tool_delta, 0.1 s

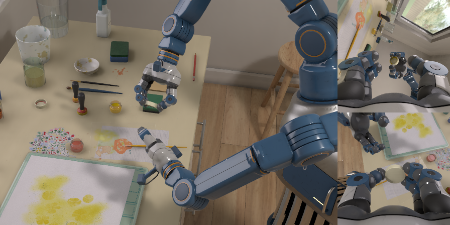R 1 974 1254, -29 72 -63, -91 0 42, 29, tips 0 -26 115, 15 26 117, -15 25 117. L -5 1009 1126, -49 0 87, -41 -88 -23, 52, tips 0 38 116, 15 -37 117, -15 -36 118. Camera 1142, 3 63 78, 100 -5 0

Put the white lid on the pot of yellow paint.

R493516488503487462485t500505498i499494498m501495498 L492511494495494487501t500500500i500500500m500500500
